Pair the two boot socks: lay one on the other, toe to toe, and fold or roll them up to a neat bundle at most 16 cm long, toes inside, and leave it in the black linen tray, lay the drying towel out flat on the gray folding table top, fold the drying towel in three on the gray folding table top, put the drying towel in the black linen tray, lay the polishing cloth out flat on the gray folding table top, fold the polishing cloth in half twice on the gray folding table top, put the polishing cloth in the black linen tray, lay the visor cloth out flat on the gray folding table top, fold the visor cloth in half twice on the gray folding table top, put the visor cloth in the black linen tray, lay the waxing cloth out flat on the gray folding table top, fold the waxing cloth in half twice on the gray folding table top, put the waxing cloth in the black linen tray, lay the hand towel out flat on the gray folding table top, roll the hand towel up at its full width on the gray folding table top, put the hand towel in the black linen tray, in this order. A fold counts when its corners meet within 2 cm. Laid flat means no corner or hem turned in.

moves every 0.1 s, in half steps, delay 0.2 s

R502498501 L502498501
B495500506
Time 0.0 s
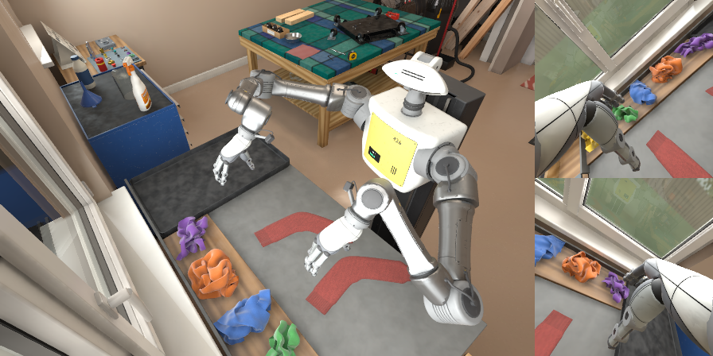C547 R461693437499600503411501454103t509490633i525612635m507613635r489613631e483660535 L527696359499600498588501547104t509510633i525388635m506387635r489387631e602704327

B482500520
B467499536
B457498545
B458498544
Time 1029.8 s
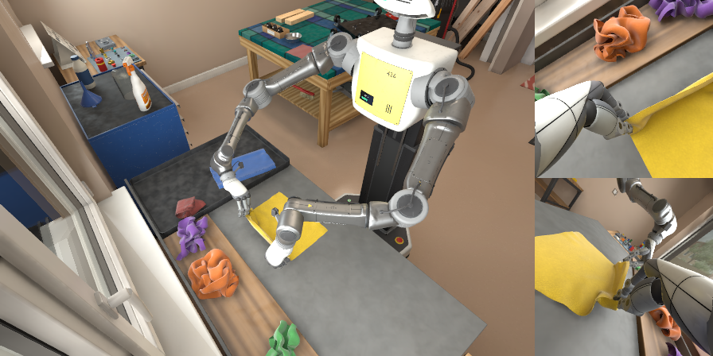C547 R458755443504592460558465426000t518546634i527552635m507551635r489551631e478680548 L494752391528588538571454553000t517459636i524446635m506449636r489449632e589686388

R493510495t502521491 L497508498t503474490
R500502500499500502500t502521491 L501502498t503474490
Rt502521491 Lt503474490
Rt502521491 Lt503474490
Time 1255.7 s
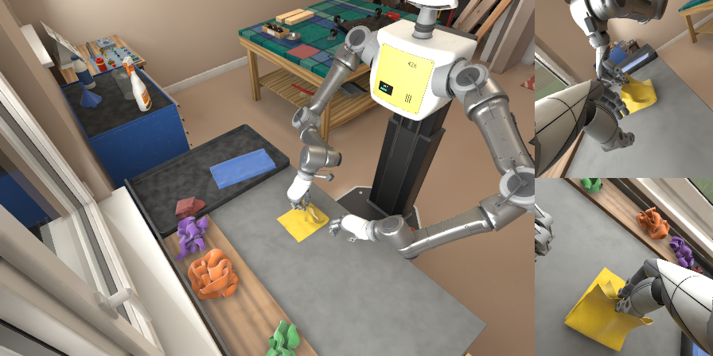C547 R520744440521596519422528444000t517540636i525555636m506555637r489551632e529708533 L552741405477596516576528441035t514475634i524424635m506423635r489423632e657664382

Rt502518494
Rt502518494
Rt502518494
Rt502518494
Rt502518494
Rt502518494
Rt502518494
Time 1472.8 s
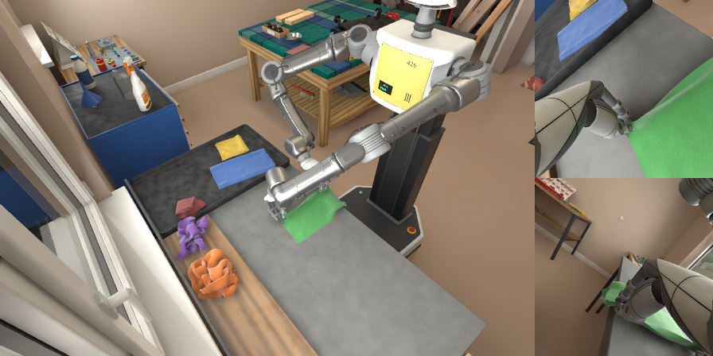C547 R546761479523591465554458427000t516536634i523550634m506551635r489552631e497672579 L497758443524591466555458427000t517457635i525444636m507445635r489448632e572664437

R518452471515500510500t501509497 L522452469516500511500t502478491
R517452468515500510500t501509498 L520452468516500511500t502478491
R517454465515500510500t501510497 L520452465516500509500t502478491
R519454467515500510500t501510497 L518454464516500509500t502478491
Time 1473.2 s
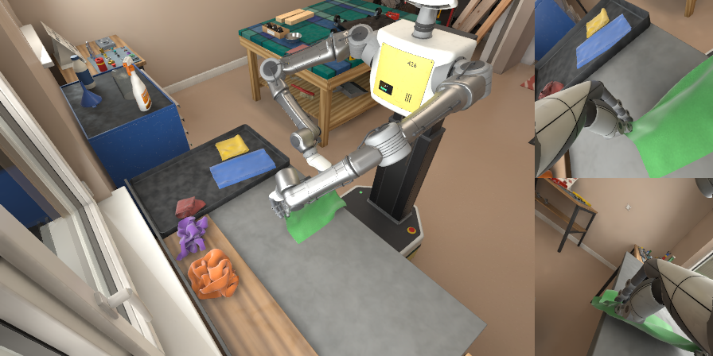C547 R549751474515596475557471423000t516536634i524550634m506551635r489552631e495668575 L501748438516596476558471423000t517457635i525444636m507445636r489448632e579652420

R519454467515500510500t501509497 L516456463516500509500t502478491
R519456467513500509500t501509497 L518456461513500509500t502478491
R518456464511500508500t501510497 L516456460511500508500t502478491
R518454461510500507500t501510498 L516456460510500507500t502478491
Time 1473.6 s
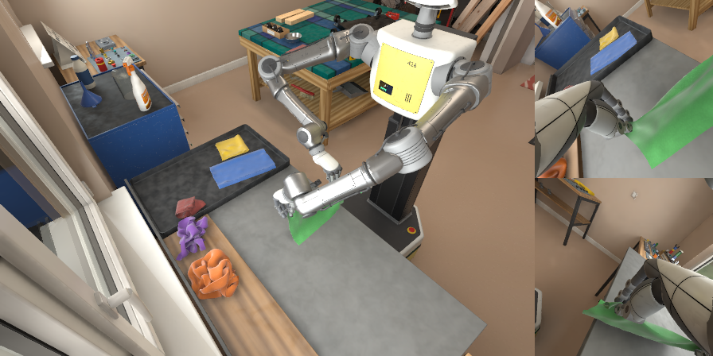C547 R552741467508599485558483421000t516536634i524550634m506551635r489552631e494661564 L504738431508599487559484421000t517457635i525444636m507445636r489448632e588648409

R520454458507500507500t501510498 L516456460511500505500t502478491
R518458457507500507500t501510498 L517458458509500504500t502478491
R517464455508500506500t501510497 L518466457508500506500t502478491
R517472455508500506500t501509497e517448427 L518474454508500506500t502478491
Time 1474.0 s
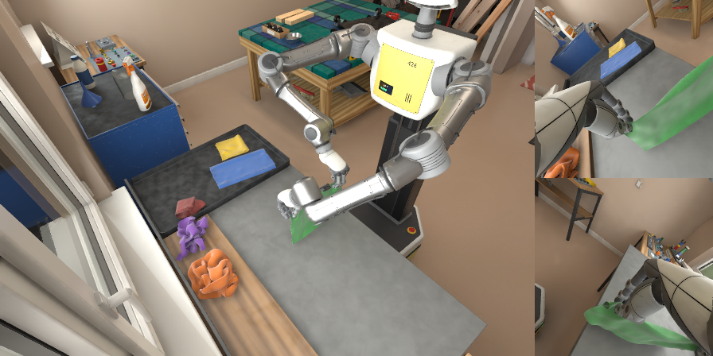C547 R554733460503600492559492420000t516536634i524550634m506551635r489552631e494651551 L507730423503600493560493420000t517457635i525445636m507445635r489448632e596646401

R518484454507500505500t501509497 L522484452507500505500t502478491
R519492452t501510497 L522492452t502478491
R517498458t501510497 L518498461502500501500t502478491
R515500469499500502500t501511497i499495498 L512498469t502478491
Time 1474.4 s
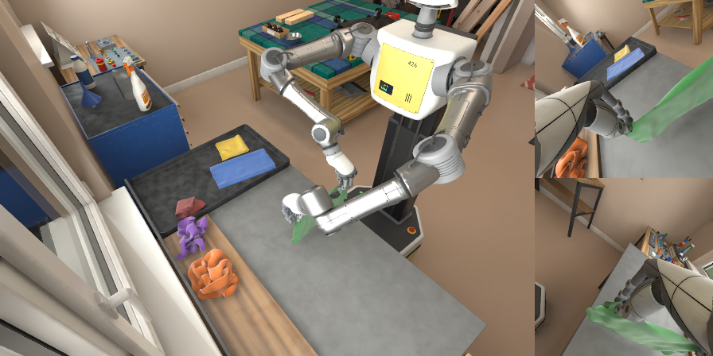C547 R558727449498600498559500419000t516536634i524550634m506551635r489552631e497642536 L511723412499600500560501420000t517457635i525445636m507445635r489448632e603645396

R509500484t501510497i499496498 L509498484t502478491
Rt501510497 Lt502478491
R500496503t501510497 Lt502478491
Rt501510498 Lt502478491
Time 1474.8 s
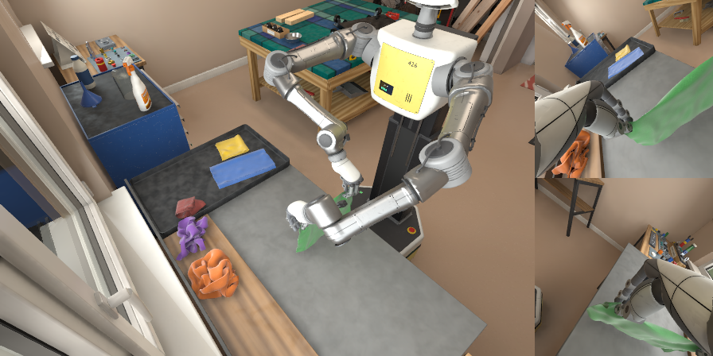C547 R561727442498600499559501420000t516536634i524550634m506551635r489552631e501642529 L513724405498600501560502420000t517457635i525445636m507445635r489448632e606647394

Rt501510498 L500498503t502478491
Rt501510498 Lt502478491
R500500503t501510497 Lt502478491
R499500504t501510497 Lt502478491
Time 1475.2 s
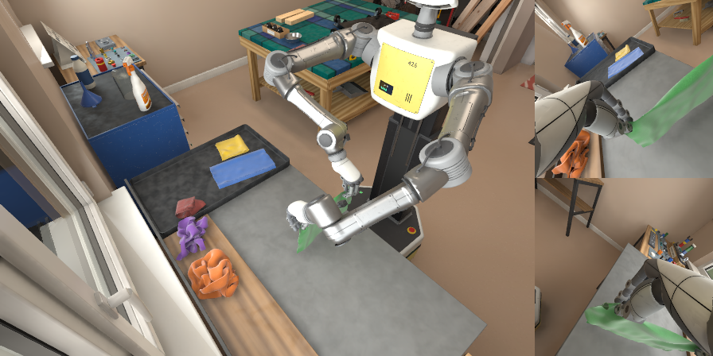C547 R561726442498600499559500419000t516536635i524550634m506551635r489552631e501642529 L513723405498600501560502420000t517457635i525445636m507445635r489448632e605647394

Rt501510497 Lt502478491
Rt501510497 Lt502478491
Rt501510497 Lt502478491
Rt501510497 Lt502478491
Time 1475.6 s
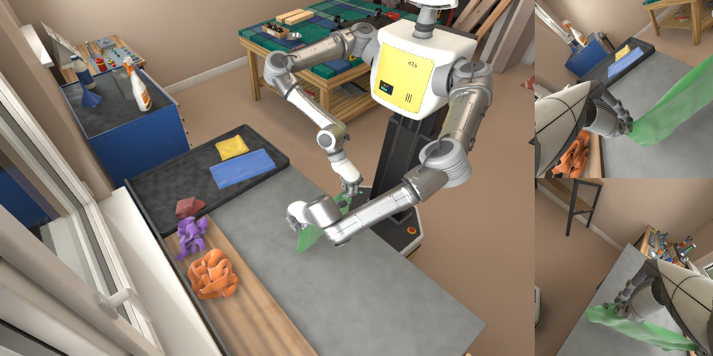C547 R561727442498600499559500419000t516536634i524550634m506551635r489552631e500642529 L513724405498600501560502420000t517457635i525445636m507445635r489448632e605647394

Rt501510497 Lt502478491
Rt501510497 Lt502478491
Rt501510497m500497499 Lt502478491
Rt501511497 Lt502478491
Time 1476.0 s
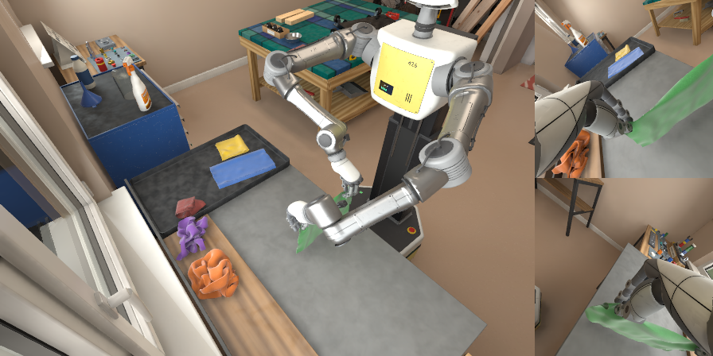C547 R561727442498600499559500419000t516536634i524549634m506551635r489552631e500642529 L513724405498600501560502420000t517457635i525445636m507445635r489448632e605647394

Rt501511497 Lt502478491
Rt501511497 Lt502478491
Rt501511497 Lt502478491
Rt501511497 Lt502478491
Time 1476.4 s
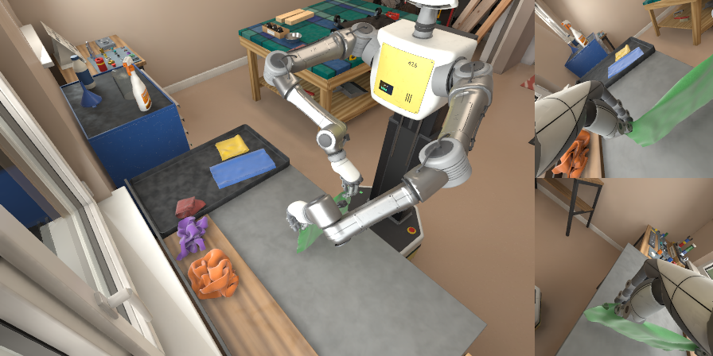C547 R561727442498600499559500419000t516536634i524549634m507551636r489552631e500642529 L513724405498600501560502420000t517457635i525445636m507445635r489448632e605647394

Rt501511497 Lt502478491
Rt501511497 Lt502478491
Rt501511497 Lt502478491
R509498494t501511497 L509498494t502478491
R521500478t501511497 L521500478t502478491
R535500456t501511497 L534502458t502478491
R544502441498500499500t501511497 L544504441498500499500t502478491
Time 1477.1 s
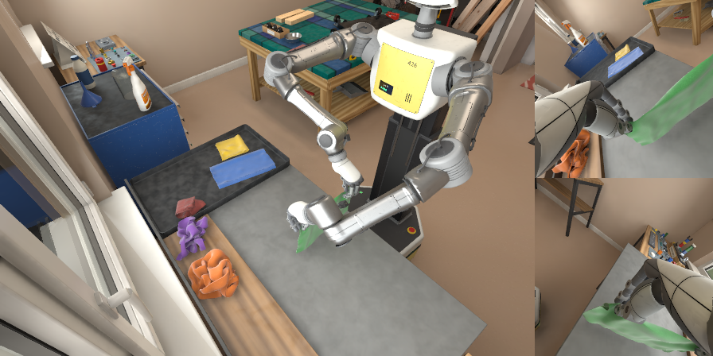C547 R562727441498600499559500419000t516536634i524549634m507551636r489552631e501642528 L514724404498600501560502420000t517457635i525445636m507445635r489448632e606647394

R546504437t501512497i499496499 L546508437t502478491
R545508443t501514496i499495498m500496498 L543510445t502478491
R538510456496500499500t501516495i499494497 L536510459498500499500t502478491
R529512466t502517494i498492496m499495497 L527510468497500498500t502478491
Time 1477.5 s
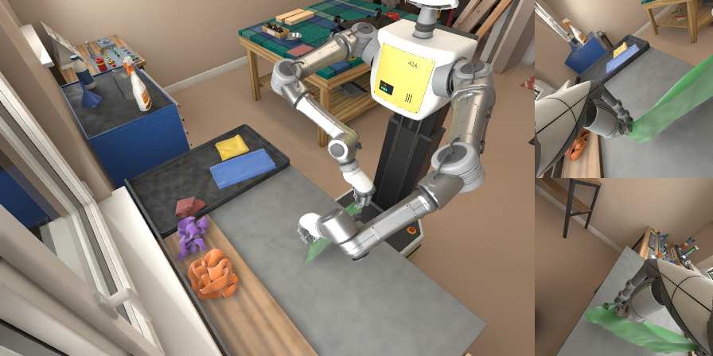C547 R571728428498600499559500420000t516536634i524550634m507551636r489552631e507645517 L523725391498600500560501420000t517457635i525445636m507445635r489448632e612648391

R522512476t502519494i497491496e522514472 L521512478t502478491
R516514484497500498500t502520493i497490496m499493496 L515512486498500496500t502478491
R509516494497500498500t501516495i497491496m500495497 L510514492497500498500t502478491
R503516502495500497500t501510497i499494498m500496498 L502512501495500497500t502478491
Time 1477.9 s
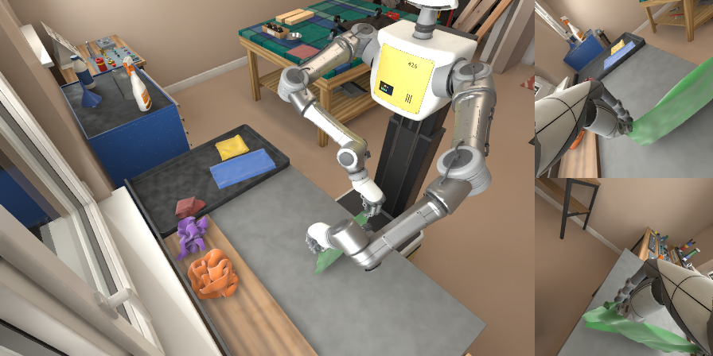C547 R576731421499600497559498420000t517538634i524551635m506551636r489552631e514648509 L529728385499600499560500420000t517457635i525445636m507445635r489448632e616650389

R494518515493500495500t501509497m499497498 L493516517493500495500t502478491
R481520531490500493500t501509497 L481518531490500493500t502478491
R473522542489500492500t501510497 L473520542489500492500t502478491
R466526549489500492500t501511497 L467522550489500492500t502478491
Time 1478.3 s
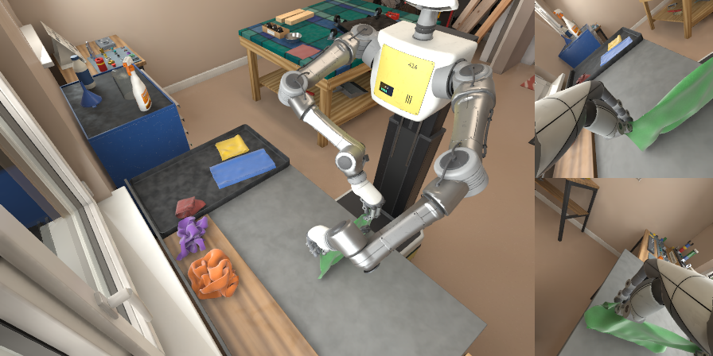C547 R576735421502600494560494420000t516537634i525550634m506551635r489552631e513654511 L528732385503600496560495420000t517457635i525445636m507445635r489448632e614651390

R464530551490500493500t501511497 L468524553489500495500t502478491
R469530547490500493500t501510498 L471526548489500495500t502478491
R476532542489500492500t501510498 L475528543489500492500t502478491
R475534539489500492500t501510497i498496498 L477532540489500492500t502478491
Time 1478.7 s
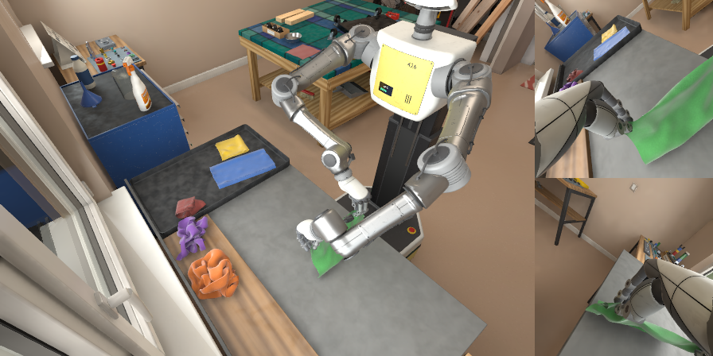C547 R569741430507599486559484421000t516537634i525550634m506551635r489552631e506664525 L521738395508599488559485421000t517457635i525445636m507445635r489448632e606651394

R475538539489500492500t501510497 L476534537487500494500t502478491
R476538537489500492500t501509497 L476536537487500494500t502478491
R477538536489500492500t501510497 L477534536487500491500t502478491
R476538534489500492500t501510497 L476532537489500492500t502478491
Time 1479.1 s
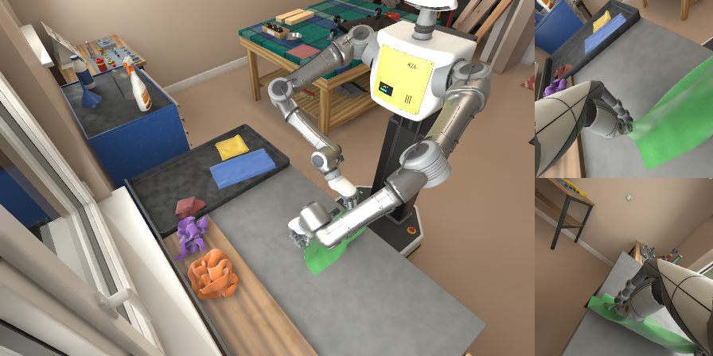C547 R564749438513597478558474423000t516537634i525550634m506551635r489552631e503674538 L516745402514597480558475422000t517457635i525445636m507445635r489448632e597654401

R476536537487500491500t501510497 L476530537487500494500t502478491
R477534540487500491500t501510497 L476532537487500494500t502478491
R478532541489500492500t501510497 L475530539487500494500t502478491
R477532540489500492500t501510497 L477530540489500492500t502478491
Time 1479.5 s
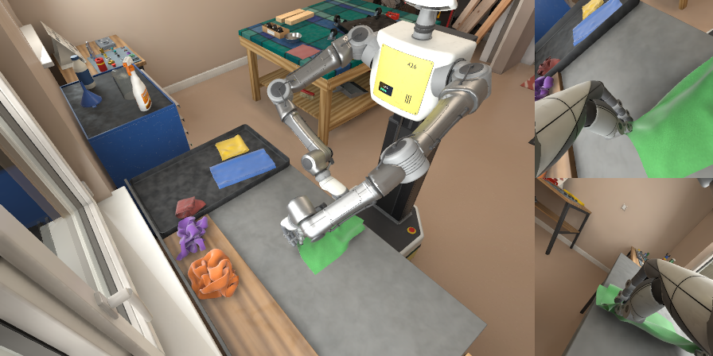C547 R559756444519593469556464425000t516537634i524550634m506551635r489552631e502680549 L511753409520594472556465425000t517457635i525444636m507445635r489448632e588659411

R479528534491500491500t501510497 L480526535489500492500t502478491
R484520526495500494500t501510497 L486522527491500496500t502478491
R493510517495500497500t501510497 L493512517494502498500t502478491
R499504509t501510497 L501502508t502478491
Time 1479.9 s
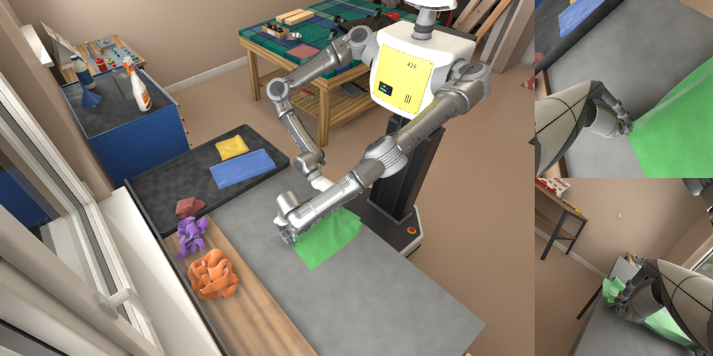C547 R554763452525589462553455428000t516536634i524549634m506551635r489552631e502683556 L505759416526590465554456428000t517457635i525444636m507445635r489448632e579667425

Rt501511497 Lt502478491
Rt501513496i499495498m500496498 Lt502478491
Rt501515496i498494498 Lt502478491
Rt502517495i498493497m500495498 Lt502478491
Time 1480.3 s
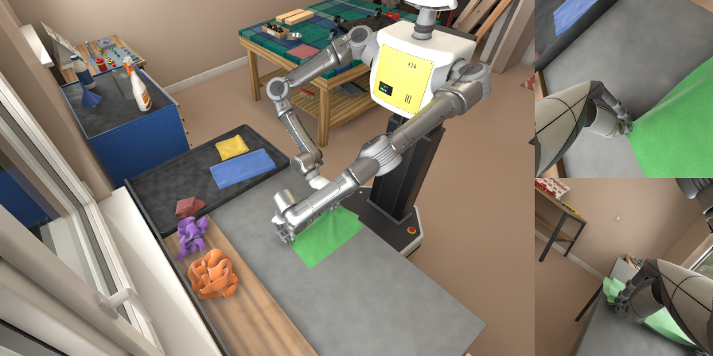C547 R553763453526588460553453429000t516537634i524550634m506551635r489552631e502683558 L504760417526589463553455428000t517457635i525444636m507445635r489448632e577671430

Rt502519493i497491496m500495497 Lt502478491
Rt502520492i497489495m500494496 Lt502478491
Rt502520492 Lt502478491
R501500498t502519493m499493497 L504496501499500502500t502478491
R498498496t502519493 L501496498498502503500t502478491
